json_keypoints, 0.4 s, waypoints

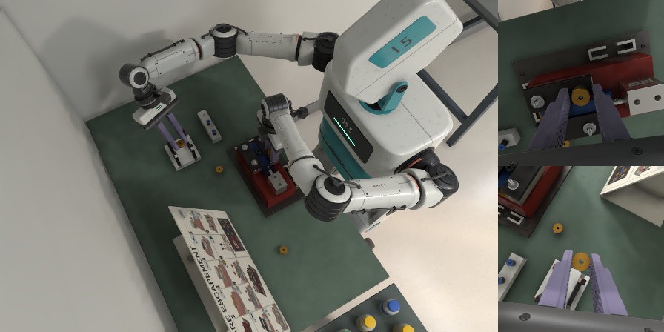R 545 -269 1002, -16 43 -89, 94 35 0, 25. L 296 -126 948, 0 0 -100, 8 100 0, 34. Base. Camera 632 372 2118, -19 -38 -91, -88 48 -1
{"right": {"points": [564.3, -320.5, 1108.7, 524.1, -276.9, 1002.0, 566.0, -261.3, 1002.0]}, "left": {"points": [295.5, -125.9, 1067.7, 298.0, -98.8, 947.8, 294.0, -152.2, 947.6]}, "base": [0.0, 0.0, 0.000]}

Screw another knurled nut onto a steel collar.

{"right": {"points": [564.0, -320.6, 1108.5, 535.3, -272.8, 1001.8, 554.4, -265.6, 1001.8]}, "left": {"points": [295.7, -125.8, 1067.4, 277.7, -105.4, 947.5, 313.8, -145.1, 947.3]}, "base": [0.1, 0.0, 0.000]}
